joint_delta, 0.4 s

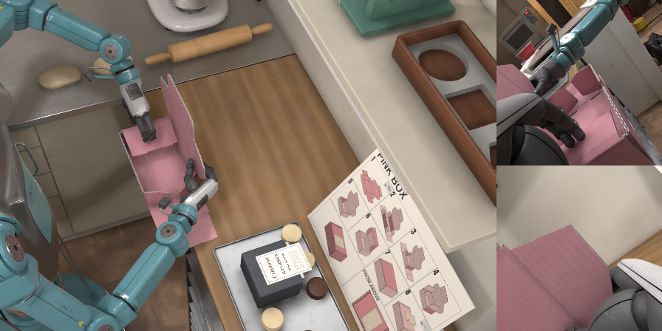R joints 25 21 -40 89 101 -12 14, 521 11 1011, 9 99 -6, 100 -9 4, 0, tips 16 38 124, 22 49 125, 2 50 125. L joints 67 61 -79 106 107 -46 -49, 424 183 978, 2 -15 -99, -19 97 -15, 65, tips 16 -7 125, 21 -85 125, 4 -88 125. Torso joints 380. Base. Camera 242 -851 2353, 25 50 -83, 93 -37 6

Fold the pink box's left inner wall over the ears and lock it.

R500500498497499500500500t500526488i496482491m503489494 L503467503456517453444487t499486500i500501500m500500500 B500500500
